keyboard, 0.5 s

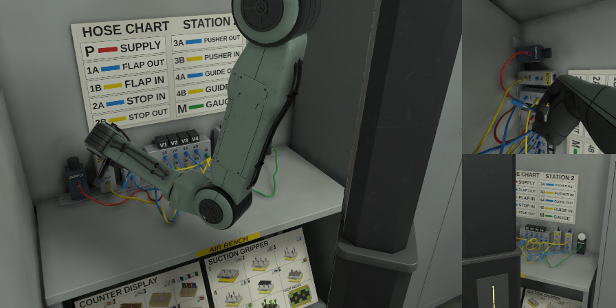R -297 595 1060, 48 71 52, -75 4 66, 0, tips 21 46 129, 25 63 131, 8 54 76, -13 51 68. Base. Camera 733, 0 46 89, 100 0 0

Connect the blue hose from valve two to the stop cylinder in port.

> a10 f19 s49 k11 j11
